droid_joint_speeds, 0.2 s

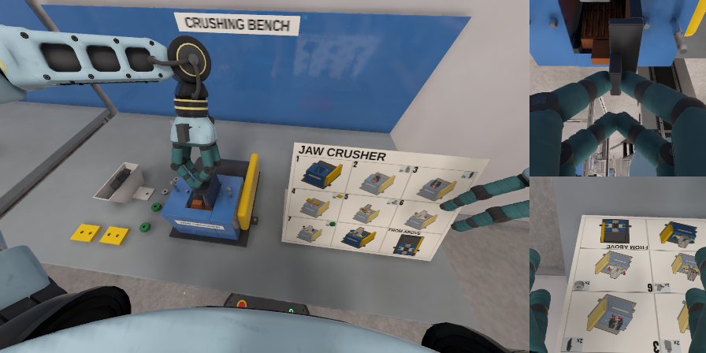R joints 89 100 -56 131 113 -114 -53, 284 -369 271, 0 0 -100, 0 100 0, 112, tips 19 -66 131, 19 66 131, -19 66 131, -19 -66 131. L joints -51 139 57 105 -41 97 -40, 348 173 230, -48 2 -87, -4 -100 1, 1, tips 19 7 131, 19 -10 132, -19 -5 130, -19 4 130. Torso joints 634. Camera 127 6 546, 60 5 -80, 9 -100 0

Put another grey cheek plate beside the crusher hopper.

[0.00, 0.00, 0.00, 0.00, 0.00, 0.00, 0.00, 0.00, 0.000, 0.000, 0.000, 0.000, 0.000, 0.000, 0.000, 0.000, 0.000, 0.000, 0.000, 0.000, 0.04, 0.01, 0.01, -0.02, 0.04, 0.05, 0.00, 1.00, 0.000, 0.000, 0.000, 0.000, 0.000, 0.000, 0.000, 0.000, 0.000, 0.000, 0.000, 0.000, 0.000]
